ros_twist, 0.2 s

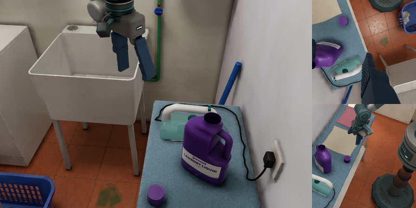R 576 -66 426, 0 0 -100, -15 99 0, 78. Camera 257 -583 808, 48 59 -65, 77 -63 0

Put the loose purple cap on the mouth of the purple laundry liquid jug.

twist: {linear: {x: -0.067, y: -0.152, z: -0.161}, angular: {x: 0.01, y: 0.00, z: 0.73}}
gripper: {position: 0.078}
